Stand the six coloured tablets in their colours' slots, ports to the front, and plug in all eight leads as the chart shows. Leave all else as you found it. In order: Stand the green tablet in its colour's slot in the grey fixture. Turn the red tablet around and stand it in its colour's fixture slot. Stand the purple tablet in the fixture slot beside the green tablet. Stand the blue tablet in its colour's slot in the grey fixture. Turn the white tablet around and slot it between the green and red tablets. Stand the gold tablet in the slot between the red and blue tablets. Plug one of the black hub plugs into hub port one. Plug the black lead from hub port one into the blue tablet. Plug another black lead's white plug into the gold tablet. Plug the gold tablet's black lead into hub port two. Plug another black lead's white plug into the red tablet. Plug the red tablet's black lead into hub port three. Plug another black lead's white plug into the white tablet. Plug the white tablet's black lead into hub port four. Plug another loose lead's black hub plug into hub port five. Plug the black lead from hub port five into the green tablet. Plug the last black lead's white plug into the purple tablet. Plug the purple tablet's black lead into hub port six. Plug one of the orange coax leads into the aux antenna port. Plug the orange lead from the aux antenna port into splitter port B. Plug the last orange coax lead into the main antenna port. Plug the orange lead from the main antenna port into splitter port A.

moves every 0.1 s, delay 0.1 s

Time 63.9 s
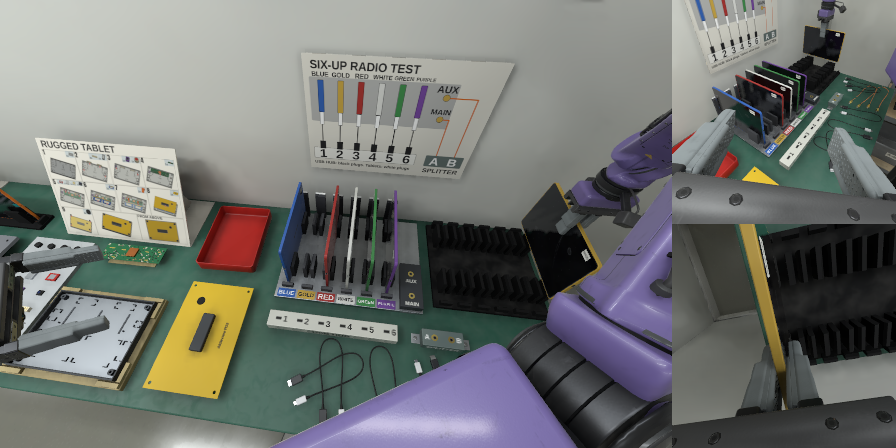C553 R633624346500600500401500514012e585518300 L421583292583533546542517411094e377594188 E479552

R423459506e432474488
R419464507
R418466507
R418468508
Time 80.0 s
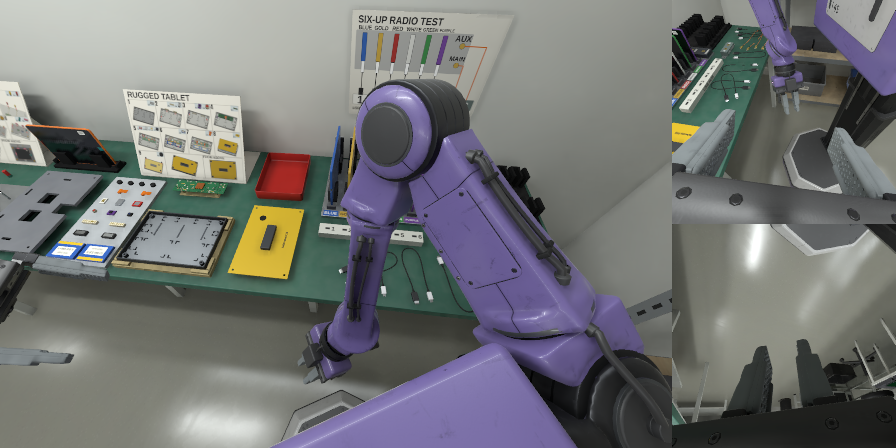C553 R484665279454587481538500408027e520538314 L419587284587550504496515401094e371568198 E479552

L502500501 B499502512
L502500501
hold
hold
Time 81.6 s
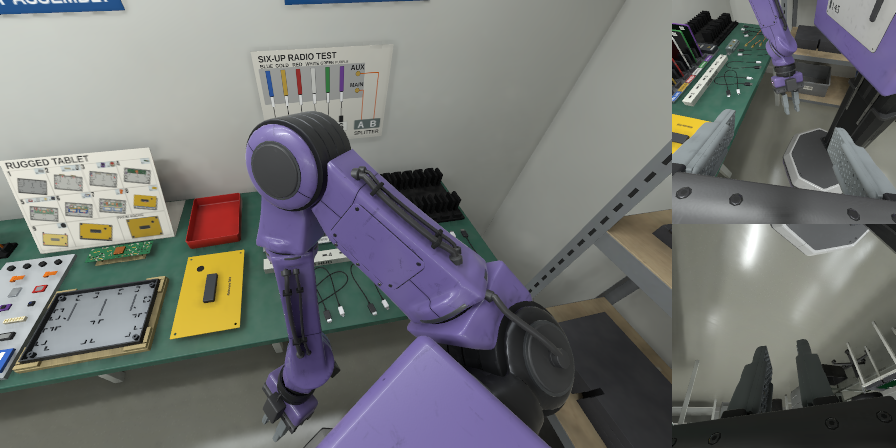C547 R469667269463587466568500427027e490540314 L407589251580550534531515406094e391569153 E458547

hold
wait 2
R501499513502500500500 L500499503501496499500
R502499528505501499500 L500497507503492497500
R504500547508501498500 L501495511505486494500
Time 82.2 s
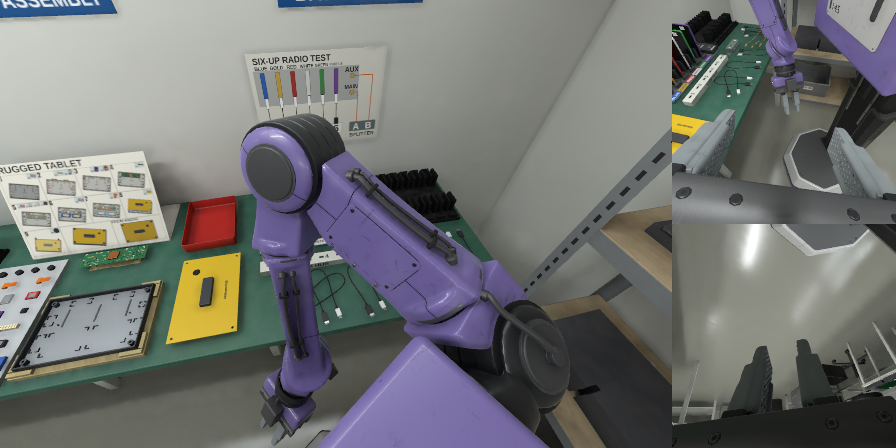C547 R469667269464587466569500428027e490540314 L406589250579550536532515407094e392569152 E458547

R505500561510502497500 L501494514506481492500
R507500572511502497500 L500493516507477491500
R508500577511502496500 L500492517507476490500
R509500580509502495500 L499492516507477491500
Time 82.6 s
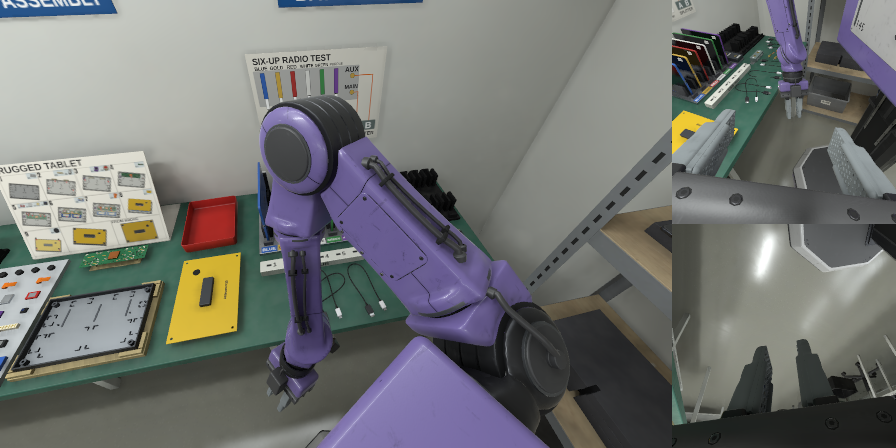C547 R470667286465590474568505427027e496536318 L407587254575542551549517415094e395578148 E458547

R509500580506502495500 L499493514506481492500
R509500580503502495500 L499495510505485494500
R509500579500502495500 L500496507504490496500
R509500578498501496500 L501498504502494498500
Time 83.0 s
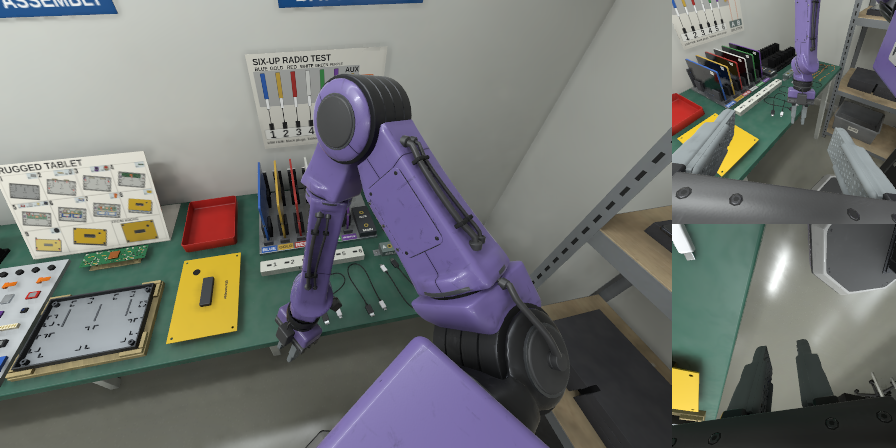C547 R472667310469593482567508426027e511535331 L406585258565532569568517429094e400588145 E458547

R509500577497501498500
R510500573496501499500
R510500567495501499500
R509500554 L499500500
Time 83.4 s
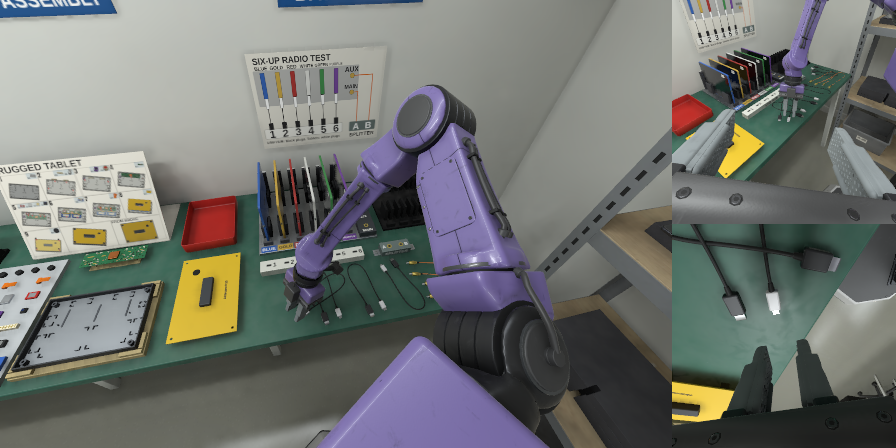C547 R474667333472594479567504425027e538547344 L406584259562529573572517433094e402591143 E458547

R507500540497501500500
R504501524
hold
R501500505499500500500
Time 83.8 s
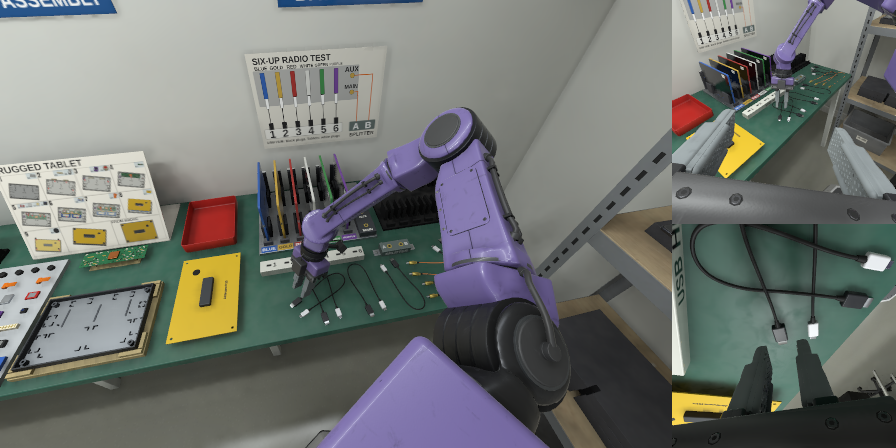C547 R477667348472593476566500425027e549556347 L406585259562529573572517433094e402590144 E458547

hold
hold
hold
hold
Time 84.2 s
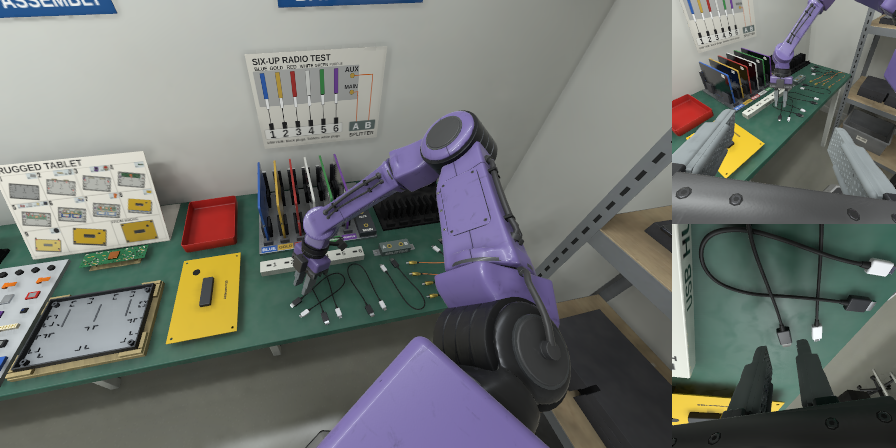C547 R477667349472593475566500425027e549556347 L406585259562529573572517433094e402590144 E458547

R497508497
R494516495501499500500
R492523493
R492526493
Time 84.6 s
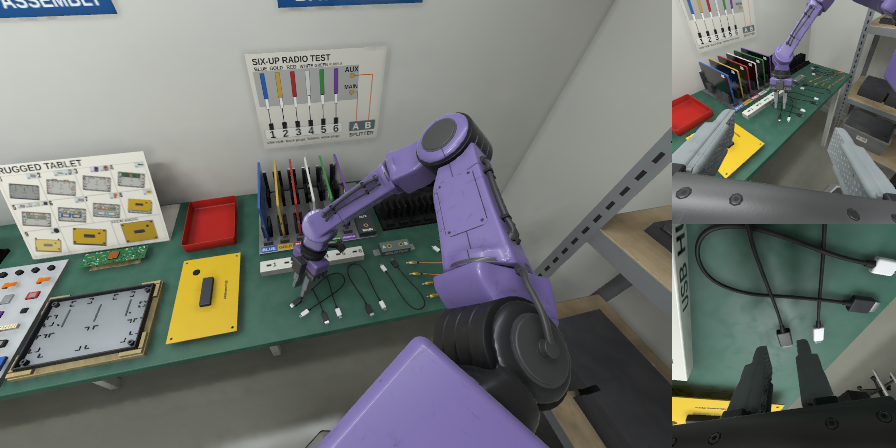C547 R476669348472593475566500425027e548557347 L406584259562529573572517433094e402590144 E458547

R492525493
R492522493
R494517494
R496512496
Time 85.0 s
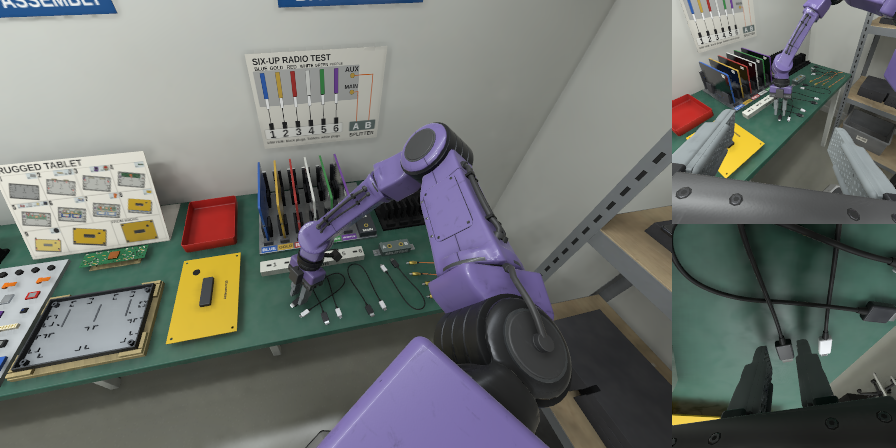C547 R473677346472593475567500425027e542561348 L406585259562529573572517433094e402590144 E458547

R499507497
hold
hold
R500501500500500500473
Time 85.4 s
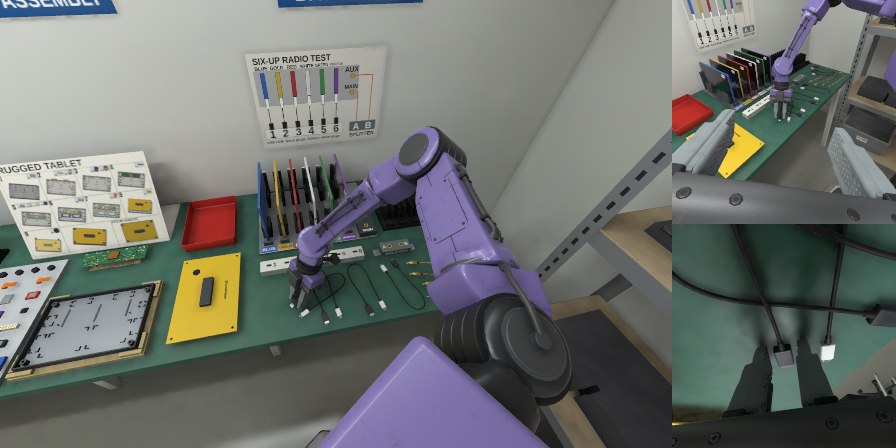C547 R473679345472593475567500425027e540563349 L406585259562529573572517433094e402590144 E458547

hold
hold
hold
hold
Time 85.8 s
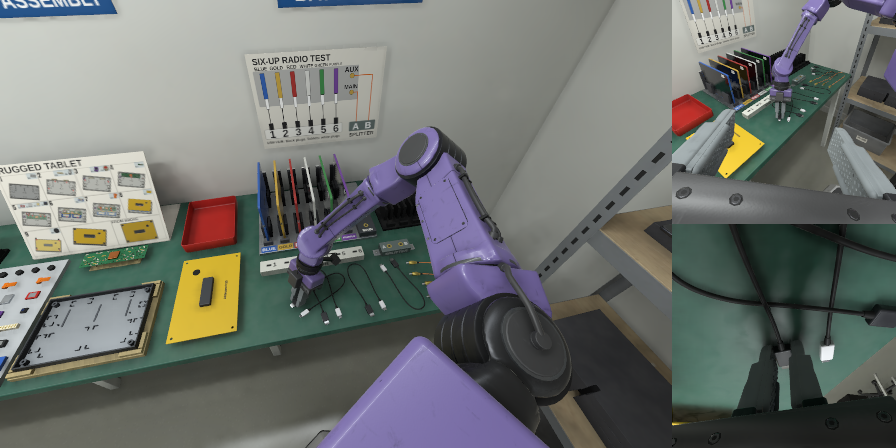C547 R473679345472593475567500426016e540563349 L406585259562529573572517433094e402590144 E458547

hold
R500494500
R500486500
R504473501501498499500
R510461501502496497500
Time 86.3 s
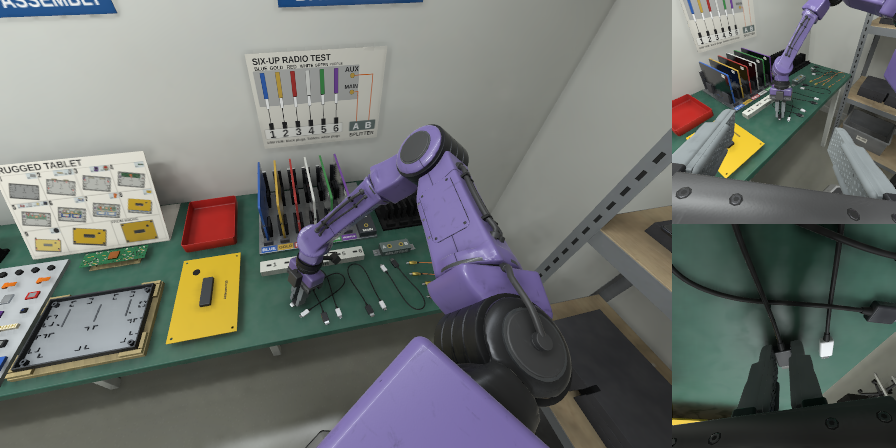C547 R473677345472593475567500425016e541562348 L406585259562529573572517433094e402590143 E458547

R518452503503494494500
R525446504504492490500
R531443506505490488500
R534442506506489487500
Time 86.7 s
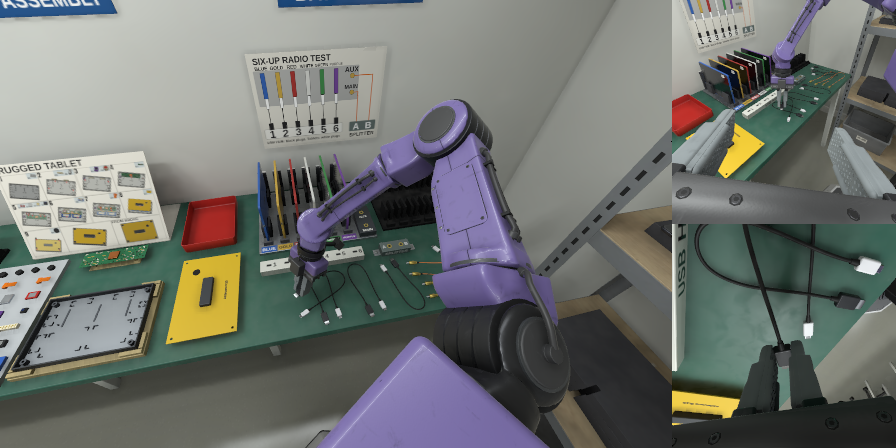C547 R478663346479595477571499430016e545551346 L406585259562529573572517432094e402590144 E458547

R535441507507488487500
R534440507507489486500
R531438507508489486500
R528438507509489486500
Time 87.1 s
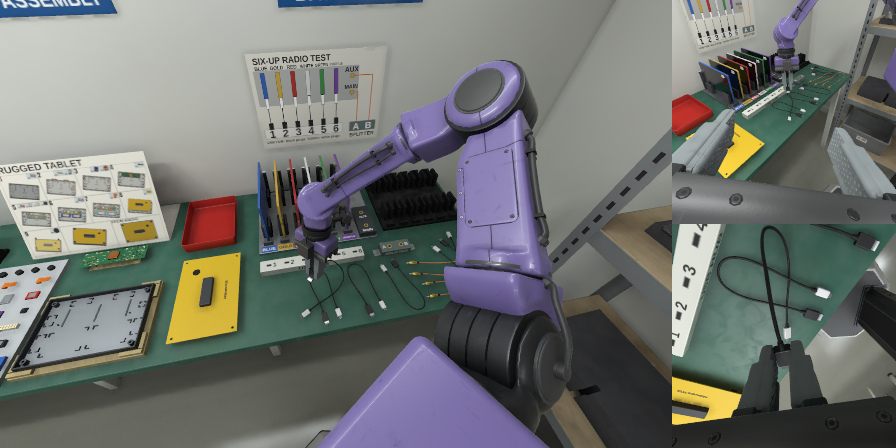C547 R488645348494598483578494438016e551537340 L406585259562529573572517432094e402590144 E458547

R524437507510489487500e512462469
R522436507510489487500e511465468
R519435506510490488500e509467467
R516435506511490488500e506468465
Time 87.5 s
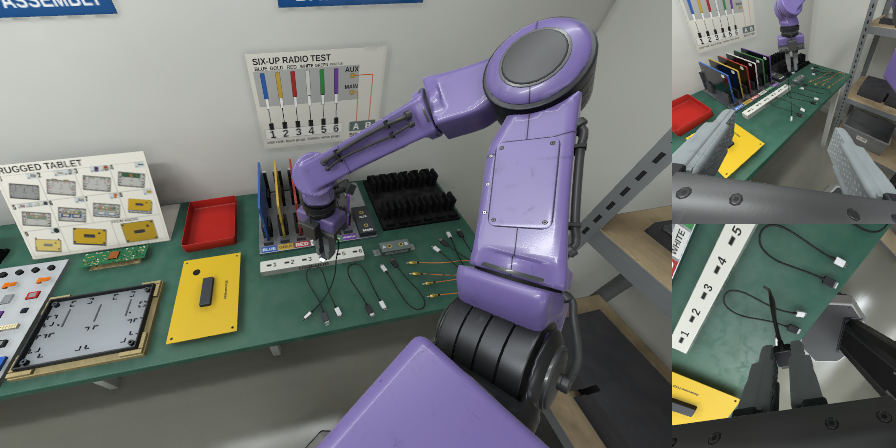C547 R496626350508599493584490447016e556525330 L406585259562529573572517432094e402590144 E458547

R512434503512490489500e504469463
R509435499512489489500e507476467
R508436494512489489500e523497487
R508438492512490490500e532515504
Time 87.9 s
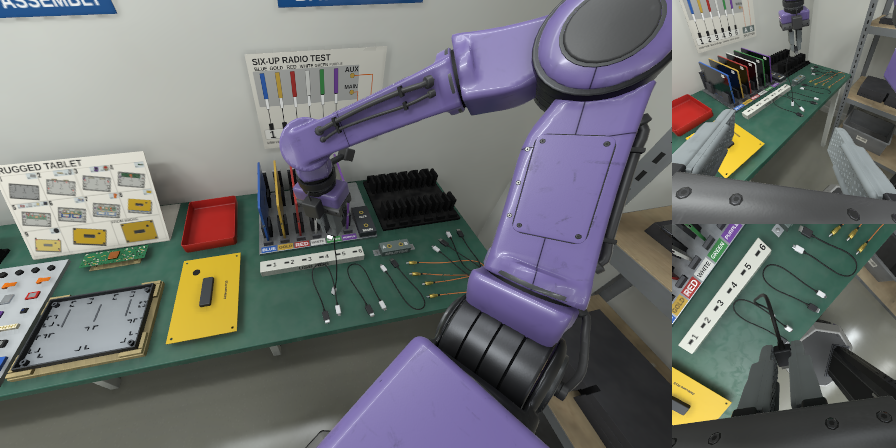C547 R500604351520598509588486455016e560515318 L406585259562529573572517432094e402590144 E458547

R508446493512492492500e532522513
R507457496510493494500e523519512
R505472498507496496500e513512508
hold
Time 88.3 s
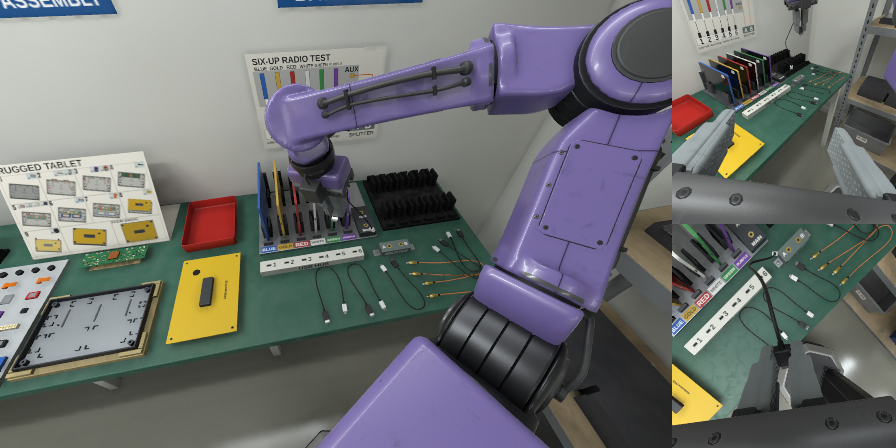C547 R501590349525595520591484461016e567520320 L406584259562529573572517432094e402590143 E458547

hold
hold
hold
hold
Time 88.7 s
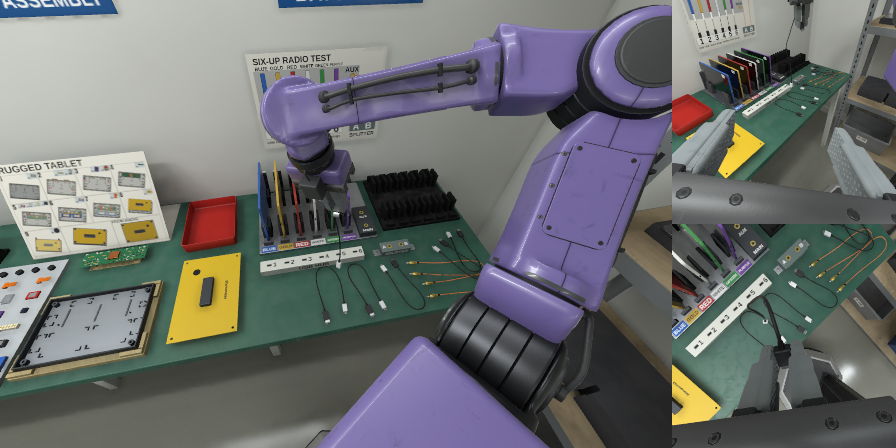C547 R502588348527594523591484461016e569522322 L406585259562529573572517433094e402590144 E458547

hold
hold
hold
hold
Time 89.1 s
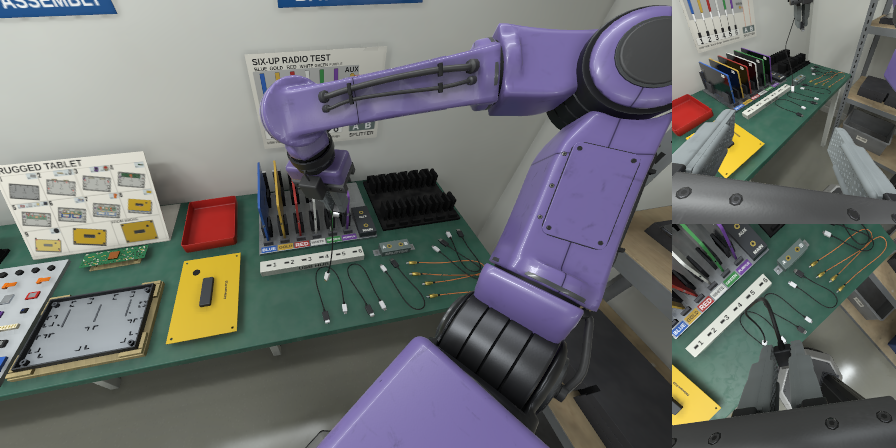C547 R502588348527594523591484461016e569522322 L406585259562529573572517433094e402590144 E458547

hold
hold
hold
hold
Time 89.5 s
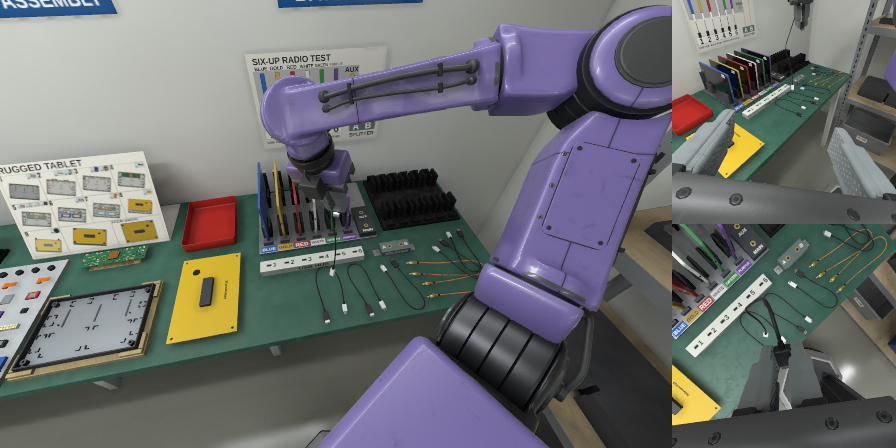C547 R502588348527594523591484461016e569522322 L406585259562529573572517433094e402590144 E458547

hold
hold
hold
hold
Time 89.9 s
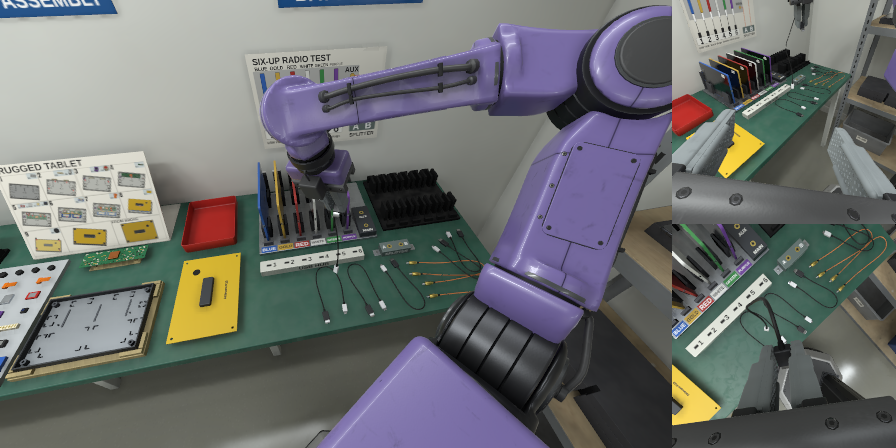C547 R502588348527594523591484461016e569522322 L406585259562529573572517433094e402590144 E458547

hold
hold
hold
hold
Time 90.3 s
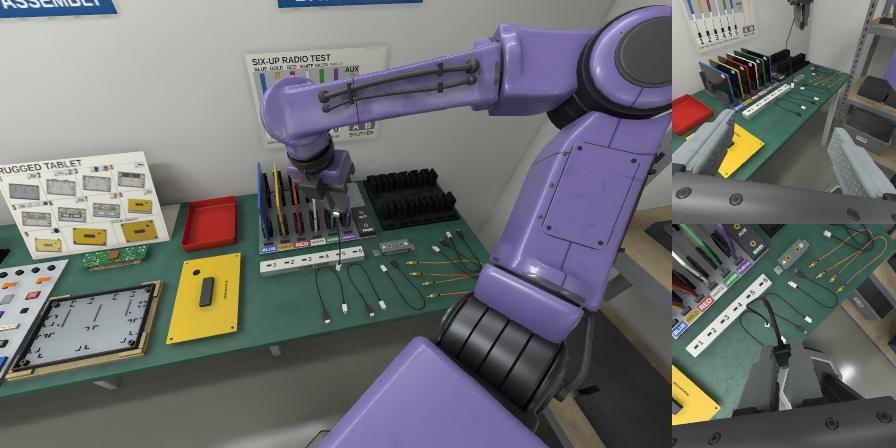C547 R502588348527594523591484461016e569522322 L406585259562529573572517433094e402590144 E458547

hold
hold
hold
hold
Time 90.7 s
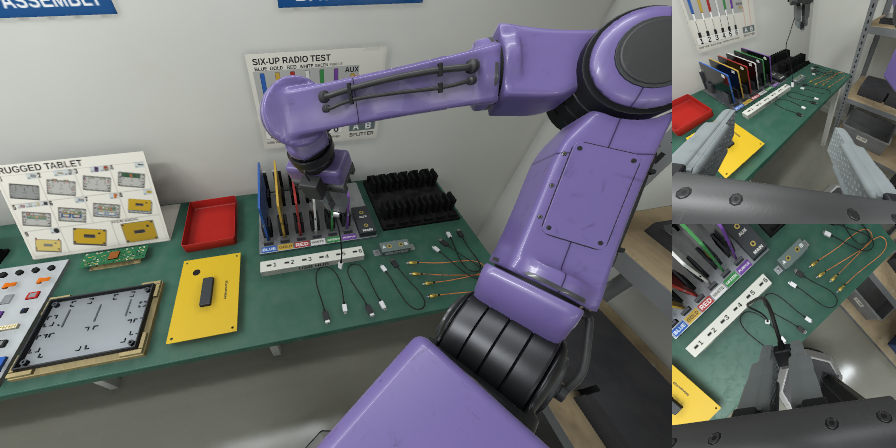C547 R502588348527594523591484461016e569522322 L406585259562529573572517433094e402590144 E458547

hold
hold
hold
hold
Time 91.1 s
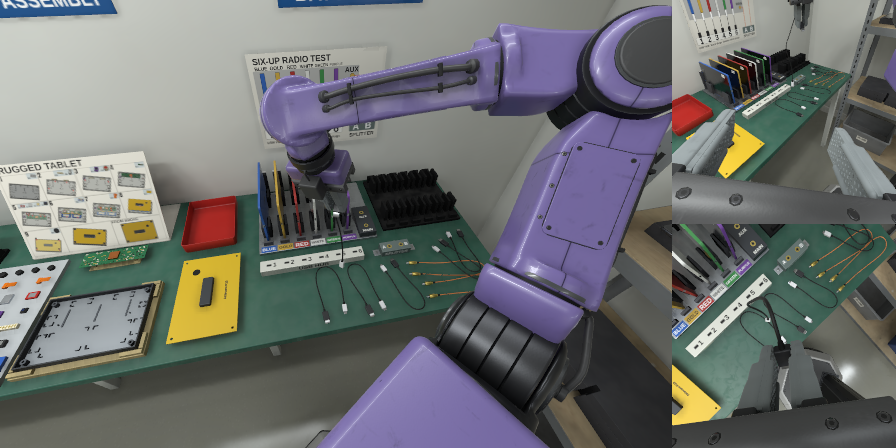C547 R502588348527594523591484461016e569522322 L406585259562529573572517433094e402590144 E458547

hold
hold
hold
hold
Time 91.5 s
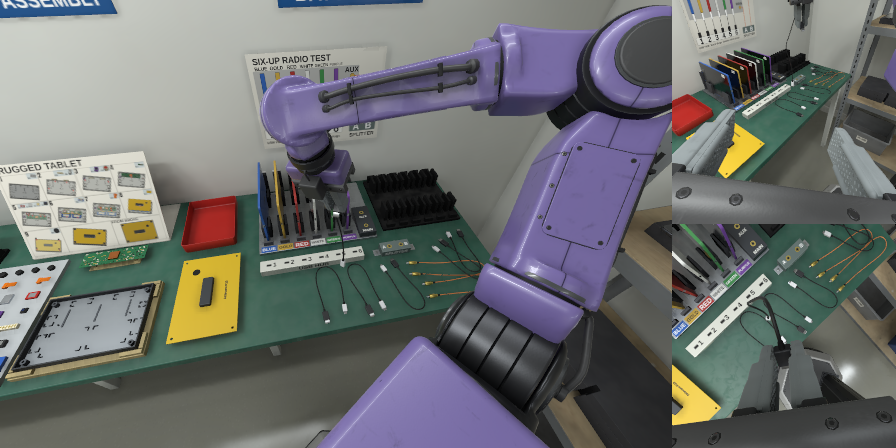C547 R502588348527594523591484461016e569522322 L406585259562529573572517433094e402590144 E458547

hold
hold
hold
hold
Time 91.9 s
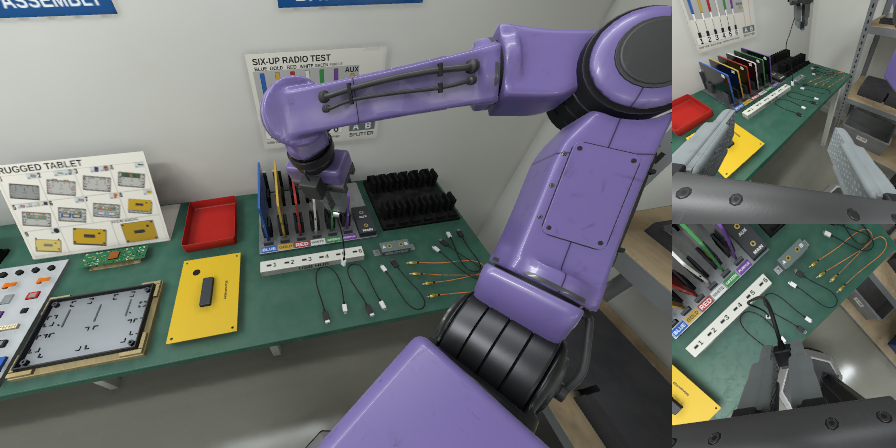C547 R502588348527594523591484461016e569522322 L406585259562529573572517433094e402590144 E458547

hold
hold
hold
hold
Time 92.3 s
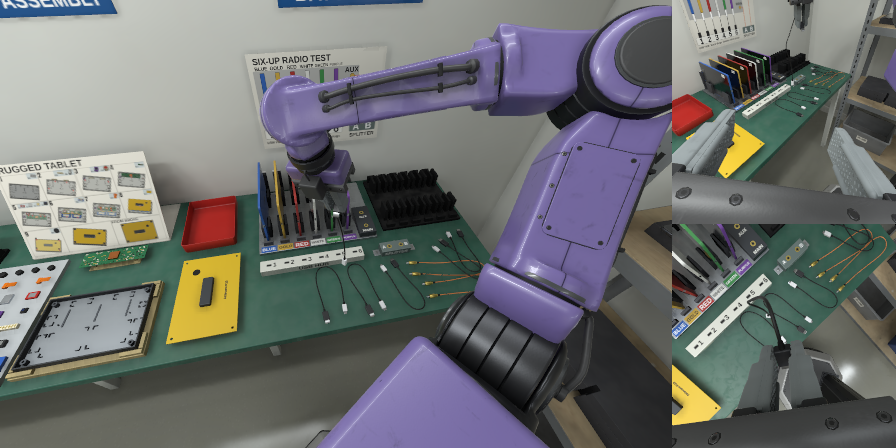C547 R502588348527594523591484461016e569522322 L406585259562529573572517433094e402590144 E458547

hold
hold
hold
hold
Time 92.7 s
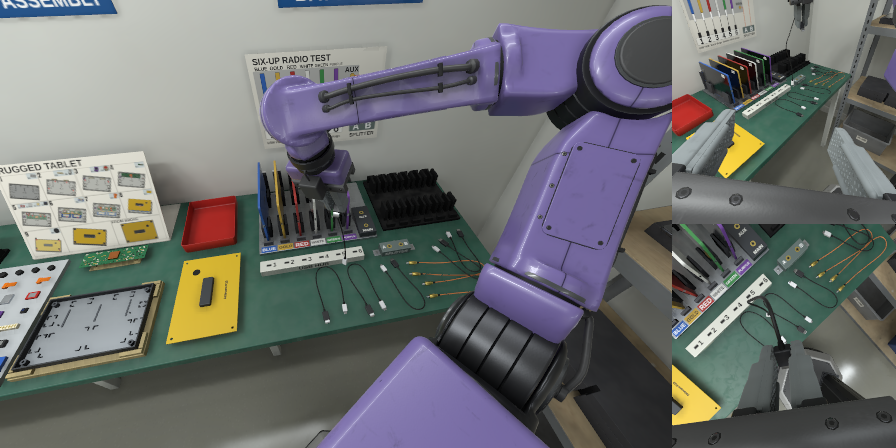C547 R502588348527594523591484461016e569522322 L406585259562529573572517433094e402590144 E458547

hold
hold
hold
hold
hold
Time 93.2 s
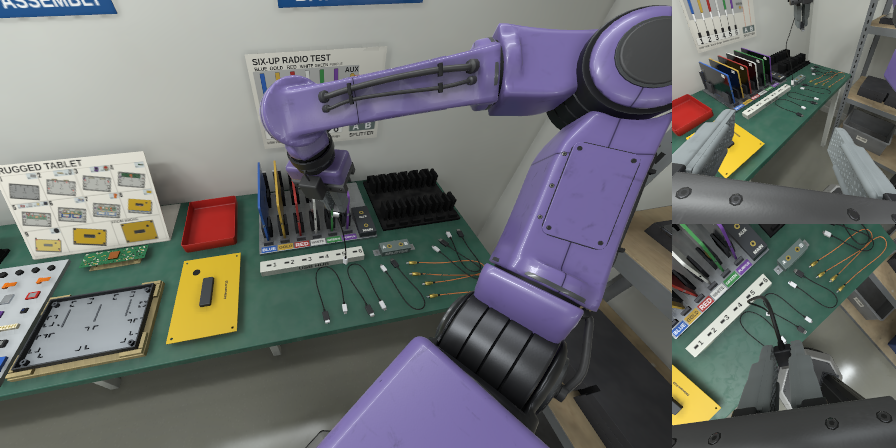C547 R502588348527594523591484461016e569522322 L406585259562529573572517433094e402590144 E458547

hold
R494502496504501498500e490496501
R488504491509502495500e477492502
R479507484517503491500e458485501
R471510479523503489500e439478494
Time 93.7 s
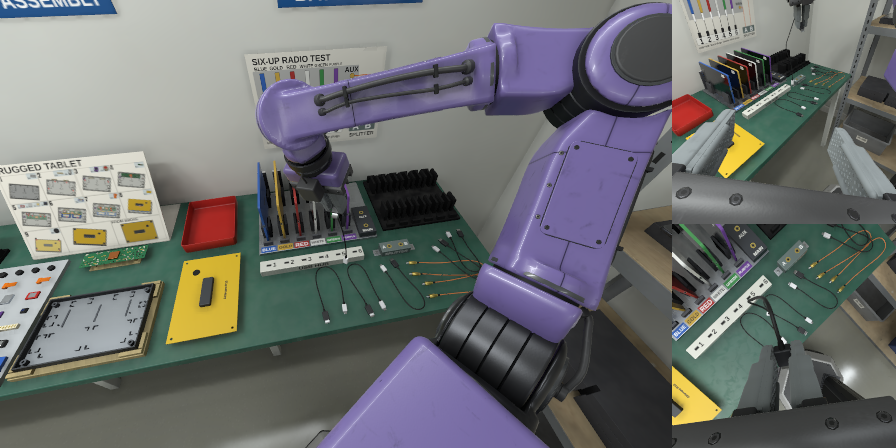C547 R500588347528593525590483460016e566521322 L406585259562529573572517433094e402590144 E458547

R464515474528501488500e420473484
R460519473530499488500
R463524475529495490500
R467528480527491492500
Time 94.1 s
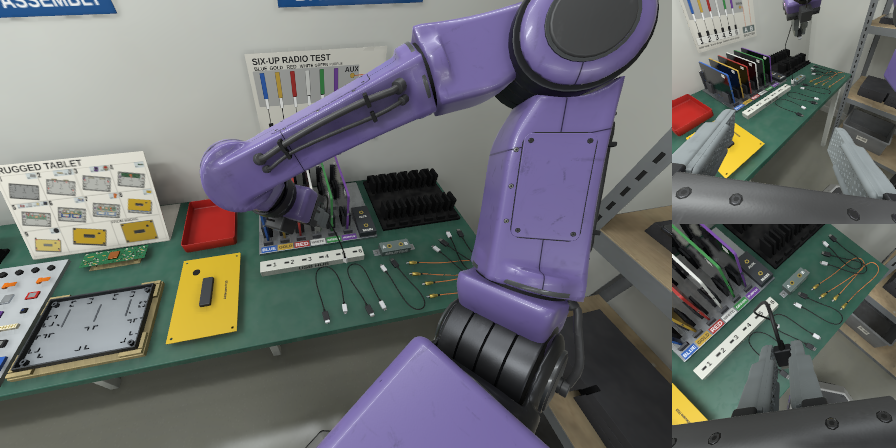C547 R491592341540578547587483453016e545513318 L406585259562529573572517432094e402590144 E458547

R472533486524487494500
R475536492522484496500e434511479
R479540499519481497500
R482542505517479499500e449519487
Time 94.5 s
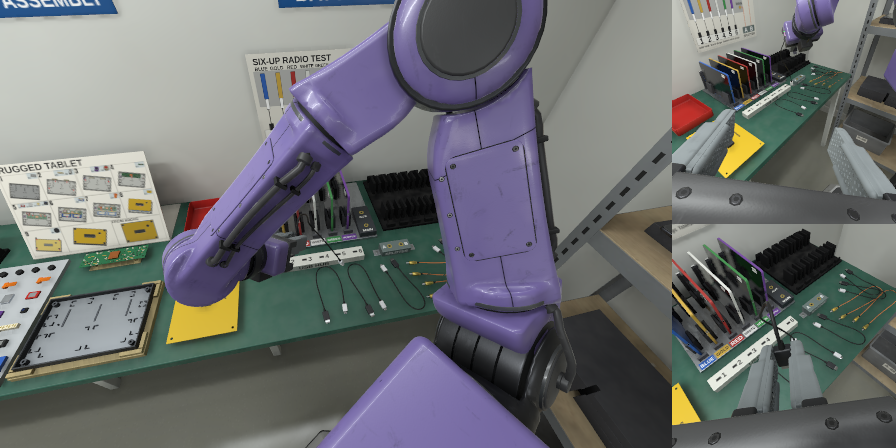C547 R482601336540558571590488459016e520512309 L406585259562529573572517432094e402590144 E458547

R482543513514476501500
R481544519512473502500
R476545525509470504500
R472546530506468505500
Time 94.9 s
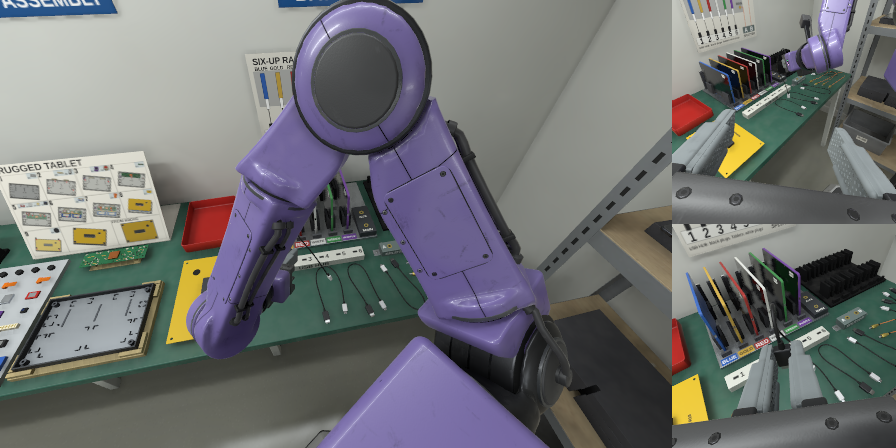C547 R475615340519543588598494482016e502520307 L406585259562529573572517433094e402590144 E458547

R468546534503470505500e484534528
R467546537501475505500e489537533
R468546537500483503500e489540532
R470546537499489502500
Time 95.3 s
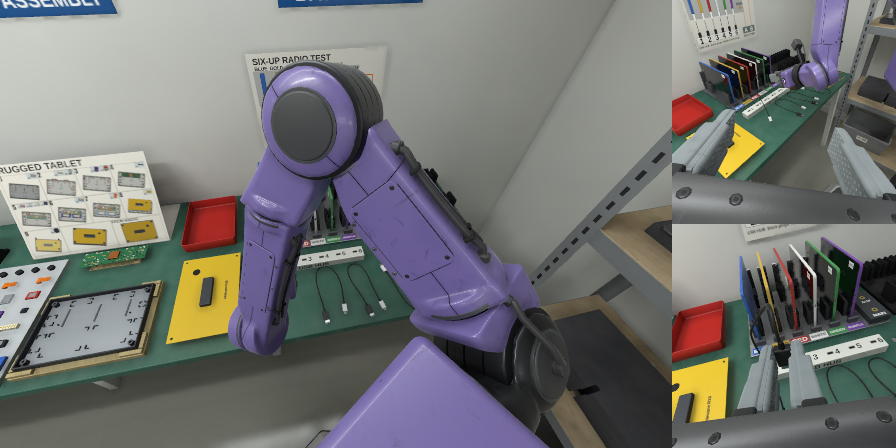C547 R466628348492539592600498509016e498528313 L406585259562529573572517433094e402590144 E458547

R470547536
R471548536
R472550534e485551515
R475551532e488552514
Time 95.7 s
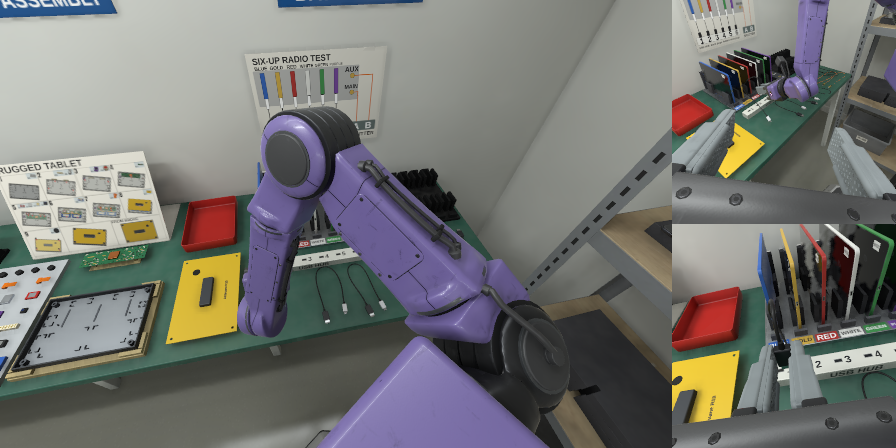C547 R457642359484540590598500518016e493542320 L406585259562529573572517433094e402590144 E458547

R480548529e491550512
R485542526
R491535522
R495527517
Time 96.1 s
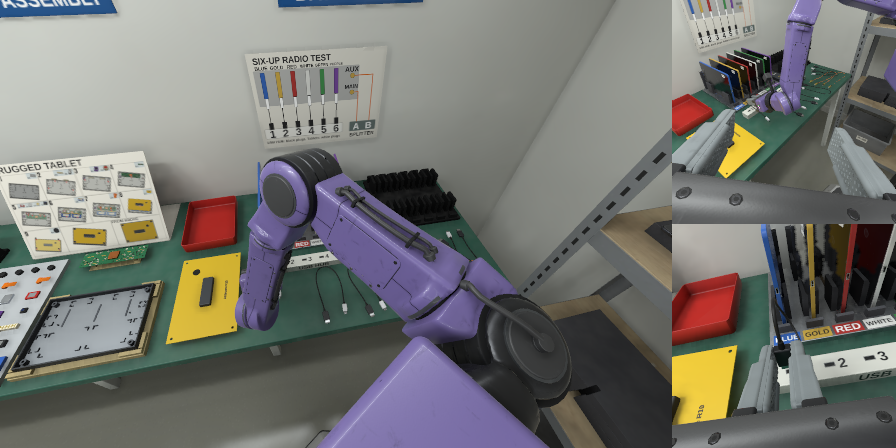C547 R450657368483540590598500518016e489557323 L406585259562529573572517433094e402590144 E458547

R498517512
R500509507
hold
hold
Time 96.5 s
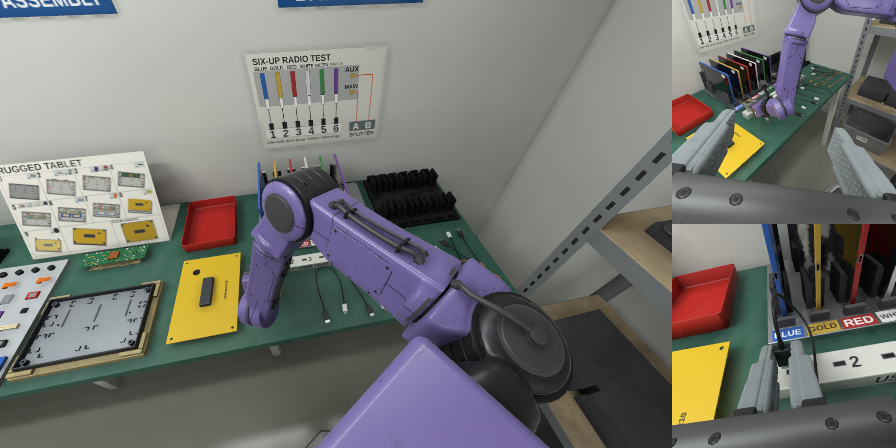C547 R448665372483540590598500518016e489565324 L406585259562529573572517433094e402590144 E458547

hold
hold
hold
hold
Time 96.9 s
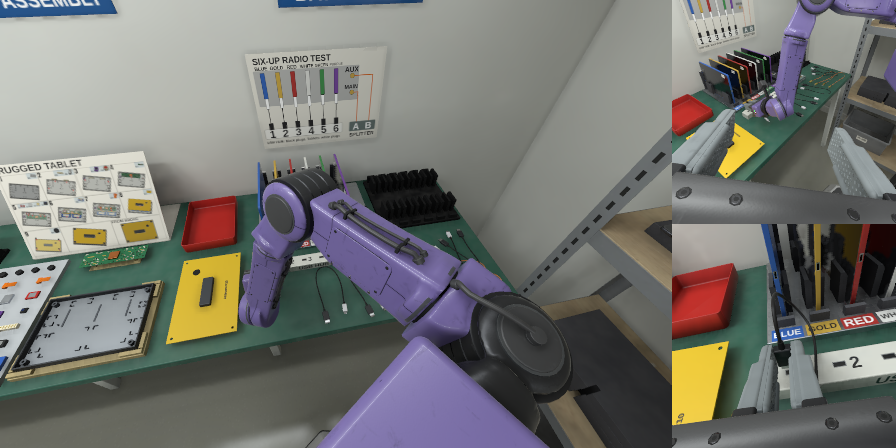C547 R448665372483540590598500518016e489565324 L406585259562529573572517433094e402590144 E458547

hold
hold
hold
hold
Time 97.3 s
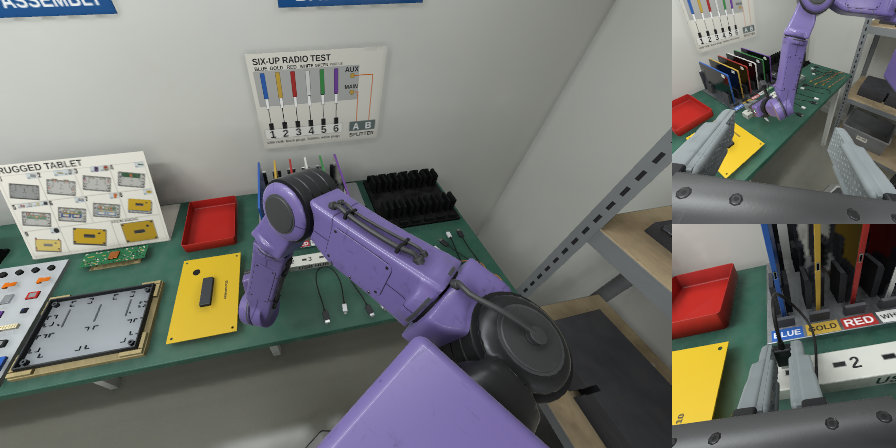C547 R448665372483540590598500518016e489565324 L406585259562529573572517433094e402590144 E458547

hold
R501502501
R502504501499501500500
R502506502
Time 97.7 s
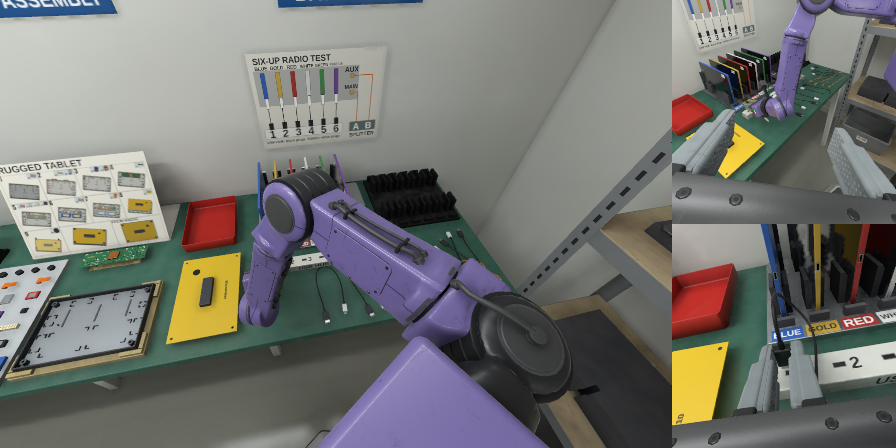C547 R448665372483540590598500518016e489565324 L406585259562529573572517433094e402590144 E458547

R502507502
R501507501
R501508500499500500500
R501508500
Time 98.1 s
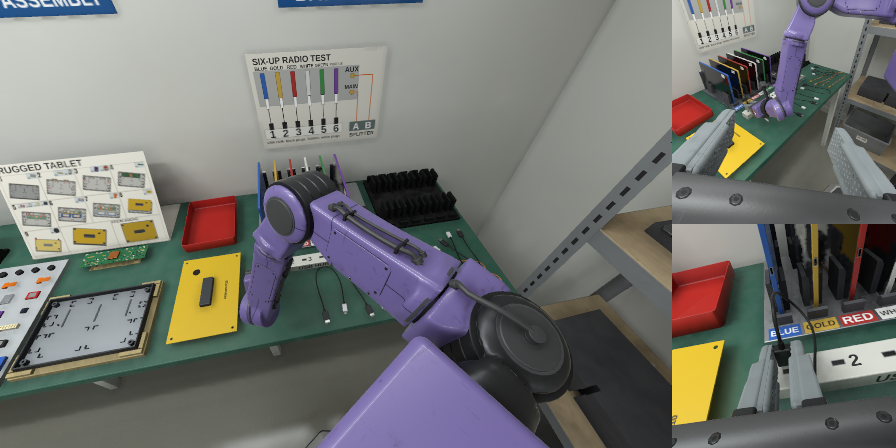C547 R449667373484541590598500518016e489566325 L406585259562529573572517433094e402590144 E458547

R501508500
R500507500
R500508500
R500508499
